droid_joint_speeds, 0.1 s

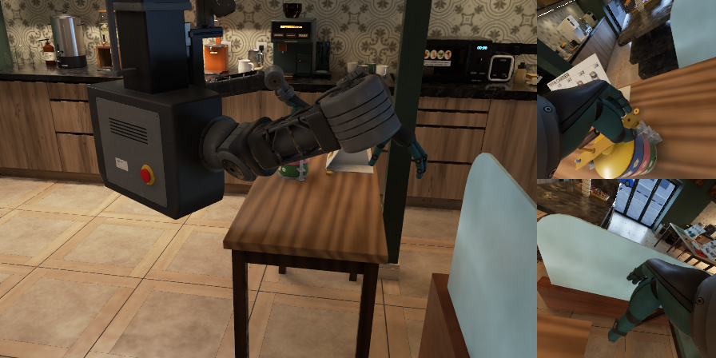R joints 31 118 -15 138 -97 91 -65, 362 -445 1054, 14 5 -99, 26 -96 -1, 96, tips 15 -12 123, 21 106 124, 4 106 125, -13 107 122. L joints 86 29 -77 78 74 -65 16, 668 66 980, 0 1 -100, -83 56 0, 34, tips 16 -22 125, 24 -71 126, 6 -71 125, -10 -41 64. Torso joints 415. Base. Camera -628 -878 1438, 70 60 -38, 65 -76 0

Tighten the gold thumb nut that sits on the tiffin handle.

[-0.02, -0.01, 0.02, 0.00, 0.00, 0.01, 0.02, 0.00, 0.000, 0.000, 0.000, 0.000, 0.000, 0.000, 0.000, 0.000, 0.000, 0.000, 0.000, 0.000, 0.01, -0.28, -0.05, 0.10, -1.05, -0.86, 2.18, 0.65, 0.000, 0.000, 0.000, 0.000, 0.000, 0.000, 0.000, 0.000, 0.000, 0.000, 0.000, 0.000, 0.000, 0.000, 0.000, 0.00]
